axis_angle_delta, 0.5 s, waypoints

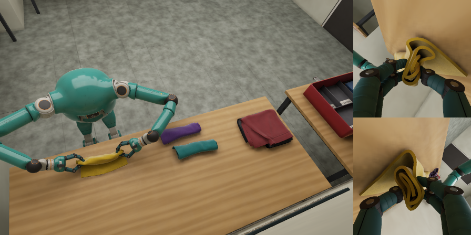R 462 -116 851, 2 88 -48, -74 34 58, 7, tips 0 -12 144, 12 12 145, -12 12 145. L 476 105 850, -8 -88 -47, 78 24 -58, 8, tips 0 12 143, 12 -14 145, -12 -13 146. Base. Camera 1097 113 2130, -48 27 -83, 37 92 8

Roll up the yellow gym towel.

right position: -0.1 -0.1 0.6; rotation: 0.18 0.88 -0.45 20.8; gripper: 0.0; thumb: 0.0 2.4 -1.3; index: 0.0 -1.9 -0.9; middle: 0.0 -1.9 -1.0
left position: -0.3 0.1 0.6; rotation: -0.06 0.88 0.46 21.0; gripper: 0.0; thumb: 0.0 -2.2 -1.3; index: 0.0 2.0 -0.9; middle: 0.0 1.9 -0.9
base: 0.1 0.0 0.0
